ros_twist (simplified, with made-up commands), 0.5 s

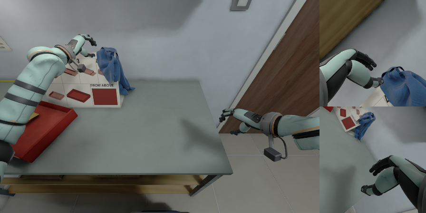R 424 -241 951, 23 12 -97, 84 48 26, 39, tips 13 14 105, 18 65 105, 4 66 105. L 727 294 1094, 76 -18 -63, -61 15 -78, 31, tips 13 -17 104, 17 -61 105, 3 -61 105. Base. Head 0 36. Camera 178 0 1314, 68 0 -73, 0 -100 0

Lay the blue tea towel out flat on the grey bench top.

right_twist: {linear: {x: 0.000, y: 0.000, z: 0.000}, angular: {x: 0.00, y: 0.00, z: 0.00}}
right_gripper: {position: 0.039}
right_thumb: {thumb_x: 0.000, thumb_y: 0.000, thumb_z: 0.000}
right_index: {index_x: 0.000, index_y: 0.000, index_z: 0.000}
right_middle: {middle_x: 0.000, middle_y: 0.000, middle_z: 0.000}
left_twist: {linear: {x: 0.020, y: -0.013, z: -0.012}, angular: {x: -0.01, y: -0.03, z: -0.02}}
left_gripper: {position: 0.031}
left_thumb: {thumb_x: 0.000, thumb_y: 0.000, thumb_z: 0.000}
left_index: {index_x: 0.000, index_y: 0.000, index_z: 0.000}
left_middle: {middle_x: 0.000, middle_y: 0.000, middle_z: 0.000}
cmd_vel: {linear: {x: 0.000, y: 0.000}, angular: {z: 0.000}}
head: {pan: 0.00, tilt: 0.00}
